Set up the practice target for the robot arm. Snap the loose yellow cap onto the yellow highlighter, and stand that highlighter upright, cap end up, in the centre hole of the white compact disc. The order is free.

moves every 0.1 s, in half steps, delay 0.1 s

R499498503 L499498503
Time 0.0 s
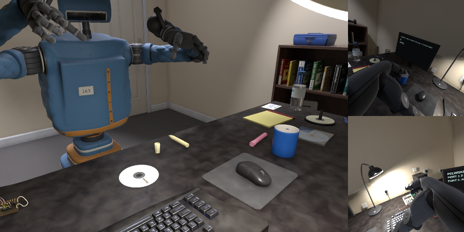C518 R434495408581556485496479402096t517487622i529606624m506607625r482607621e341522415 L512514466511563423401502488096t517513622i529394624m506393625r482393621e526519553

Lm500502500
Lm500519499r501511502
Lm500544486r504542495
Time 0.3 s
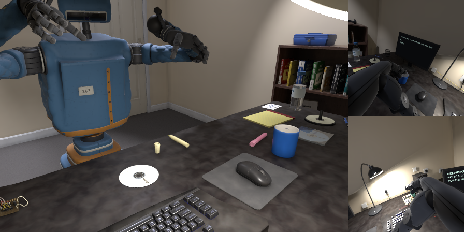C518 R434495409581556485496479402096t517487622i529606624m506607625r482607621e341522415 L512514467511563423401502488096t517513622i529394624m506400625r482396622e526519553

Li500501500m500554464r505562468
Lm500540458r503550450
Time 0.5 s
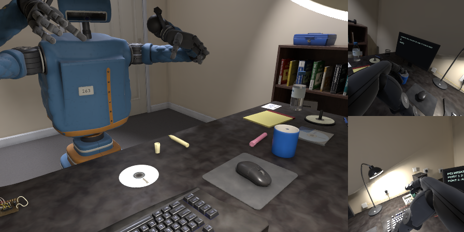C518 R434495409581556485496479402096t517487622i529606624m506607625r482607621e341522415 L512514467511563423401502488079t517513622i529395624m506439608r486439612e526519553

Lm500517471r501522458
Lm500504488
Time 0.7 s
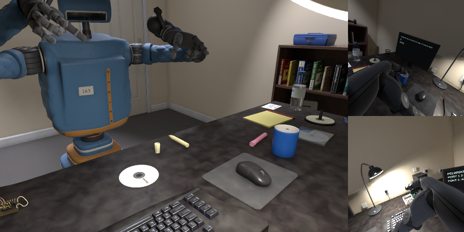C518 R434495409581556485496479402096t517487622i529606624m506607625r482607621e341522415 L512514467511563423401502488071t517513622i529395624m506456582r487460576e526519553

Lm500501494r500501493
Lm500500495r500499495
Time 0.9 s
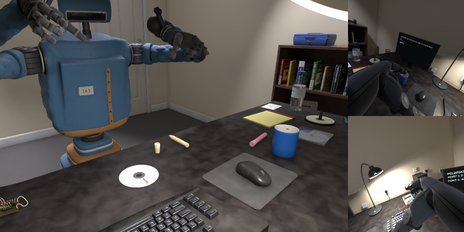C518 R434495409581556485496479402096t517487622i529606624m506607625r482607621e341522415 L512514467511563423401502488071t517513622i529395624m506456578r487461570e526519553

hold
Rr501490501
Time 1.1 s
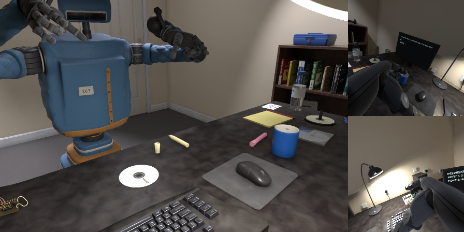C518 R434495409581556485496479402096t517487622i529606624m506607625r482607621e341522415 L512514467511563423401502488071t517513622i529395624m506456575r487460567e526519553

Rr504458495
Rr505437468
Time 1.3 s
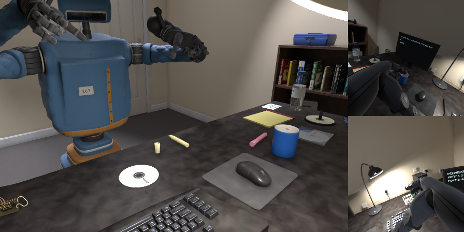C518 R434495409581556485496479402096t517487622i529606624m506607625r484589622e341522415 L512514467511563423401502488071t517513622i529395624m506456575r487460567e526519553

Rr503451449
Rr501479456
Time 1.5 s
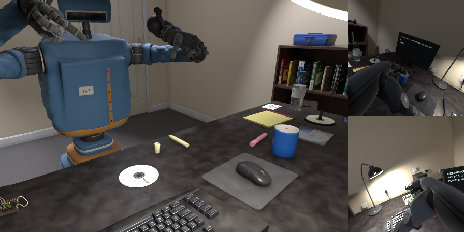C518 R434495409581556485496479402096t517487622i529606624m506607625r487541580e341522415 L512514467511563423401502488071t517513622i529395624m506456575r487460567e526519553

Rr500497478
Rr500500492
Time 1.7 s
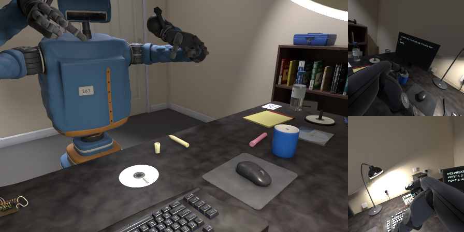C518 R434495409581556485496479402096t517487622i529606624m506607625r487540570e341522415 L512514467511563423401502488071t517513622i529395624m506456575r487460567e526519553

Rr500500497 Li500501501
R504506505499496503500t500506502i499494501m500494500 L496504502501506493500t500494502i499511502
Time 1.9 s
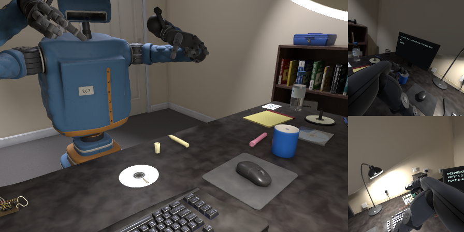C518 R434495409581556485496479402096t517487622i529606624m506607625r487540567e341522415 L512514467511563423401502488071t517513622i529395624m506456575r487460567e526519553

R514522511497492508500t500511502i499489501m500488500 L495516502506514484500t500489502i498516502
R525538517497488512500t500512501i499489500m500488500 L493530503510522474500t500488501i499513500
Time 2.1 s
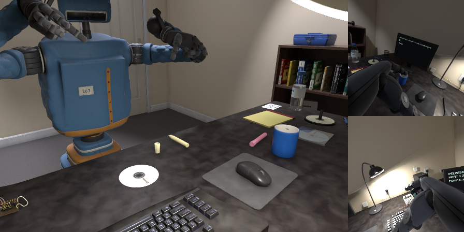C518 R436497409580559487499478402090t517493624i528599625m506601625r487540567e342523415 L512516467511564424401508493060t517507624i528406626m506456575r487460567e527519555

R534550522496484517500t500512500i499488500m500488500 L488540503515530465500t500488500i499509499
R538558522495482519500t500510500i499488500m500488500 L488544503516534462500t500490500i499510500
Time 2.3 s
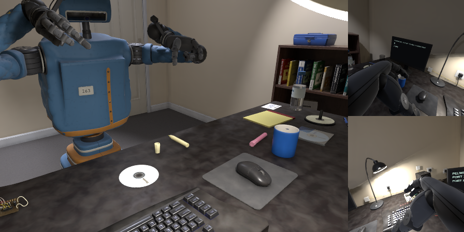C518 R441505412576565492509477403071t517503624i527589625m506591625r487540567e343525415 L510522467511567427404525508046t517497624i527414625m506456575r487460567e527521559

R538558522495482519500t500511500i499487500m500488500 L488544503516536462500t500489500i499512500
R538558522497482519500t500503500i500499500m500496500 L488546499516536462500t500488500i499511500
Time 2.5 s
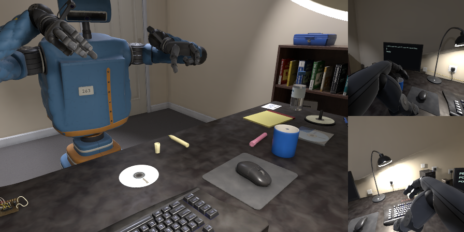C518 R444511414572569495515477404060t517507624i527583625m506585625r487540567e346527415 L509526467511570429408535520038t517493624i527420625m506456575r487460567e528523564

R536556523496482517500t500513499i500496500m500496499r500500499e520514500 L490546493515536460500t500490500i500505500e500512539
R537558525495482518500t500501500m500497500r500501500 L492546492515536460500t500492500i500503500e501508537
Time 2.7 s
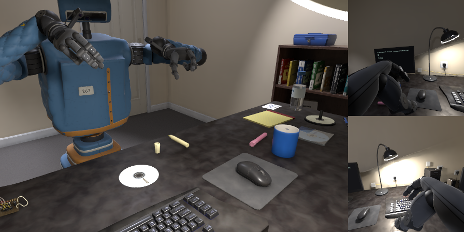C518 R449519417566575499526477406051t517514624i527582625m506582624r487540566e348529415 L508533466513573433421549538027t517484624i526425625m506456575r487460567e528525569

R537558525495482519500t500503500i500495500m500495500r500500501 L493544494516534462500t500494499i499511498m500500499r500500499e499510533
R537558525495480519500t500509499i500495500m500495500r500500499 L492544497516534462500t500502500i500502500m500501500r500500499
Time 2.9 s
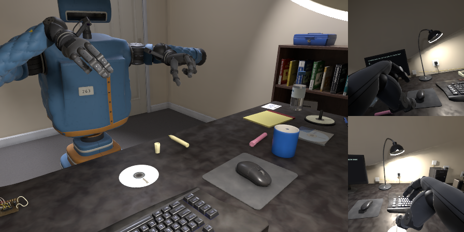C518 R454526420560580503534477409049t517514624i526579625m506579624r487540567e351530415 L508538465515575436435557551021t517481623i526431624m506456574r487460566e528526573

R537556525495480518500t502526495i499488498m500489497r500500497 L489544500515534460500t500499500m500500501r500500501
R537558525497482519500t500503500i500498500m500498500r500500499 L485546506516536462500r500500501
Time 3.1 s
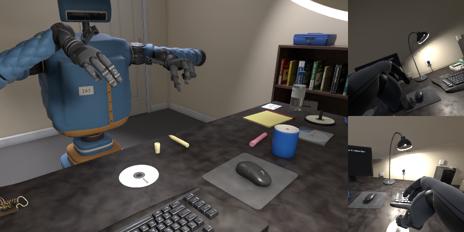C518 R458533423554584505543478412026t518529622i526572624m506573623r487540565e354532415 L506544465519576438452562562023t517482624i526428625m506456575r487460567e528527576

R537558525497482519500t499491501i500504500m500503501r500500502 L484546507516536462500i500498500
R537558525495482518500t499486502r500500502 L481546511515534460500
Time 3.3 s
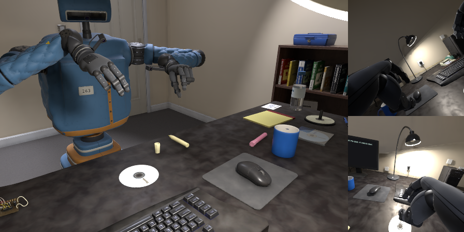C518 R461538425549587508548481415036t517522623i526575624m506575624r487540566e358534416 L505548466521577440466564569023t517481624i526427625m506456575r487460567e528528580

R536558523495482518500 L479546511516534462500m500500499
R537558525495482519500e539508509 L481546511516536462500e498494516
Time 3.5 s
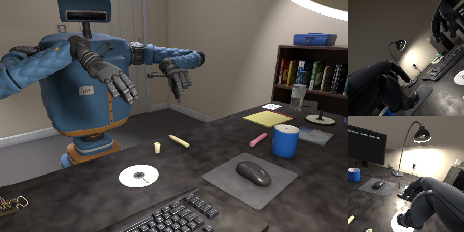C518 R465545427542591509556482419045t517516624i526578624m506578624r487540567e363535417 L503554467525577442485563577023t517481624i526427625m506456575r487460567e527529582

R539560524497482519500e542506510 L484546507516536462500
R539558524496482517500 L488544503518534461500
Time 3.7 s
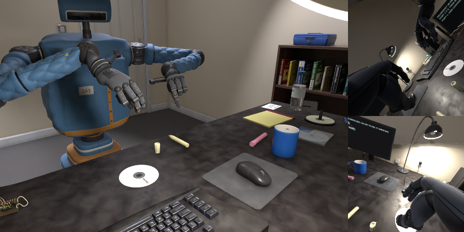C518 R469552430534594511562486423046t517516624i526578624m506578624r487540567e367536418 L501559468528577443505558581023t517481624i526427625m506456575r487460567e527527584

R537558525495482518500 L491546500518534461500
R535558526495482519500 L492546497515534460500
